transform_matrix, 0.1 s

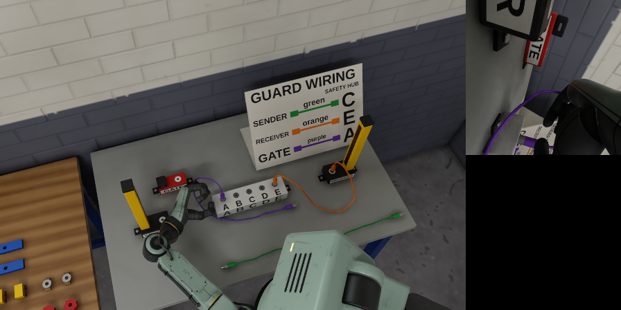R 456 -355 77, -64 -71 -31, 70 -70 16, 10, tips 22 36 129, 23 77 130, 8 53 90, -13 49 80. Base. Camera 98 188 1376, 24 -47 -85, -89 -45 -1
matrix: 0.326 0.700 -0.635 0.456 0.114 -0.696 -0.709 -0.355 -0.938 0.158 -0.307 0.077; gripper: 0.010; thumb: 0.022 0.036 0.129; index: 0.023 0.077 0.130; middle: 0.008 0.053 0.090; ring: -0.013 0.049 0.080
base: 0.000 0.000 0.000

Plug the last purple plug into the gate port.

matrix: 0.370 0.701 -0.610 0.448 0.131 -0.689 -0.713 -0.347 -0.920 0.184 -0.347 0.088; gripper: 0.017; thumb: 0.022 0.031 0.129; index: 0.022 0.082 0.130; middle: 0.008 0.052 0.090
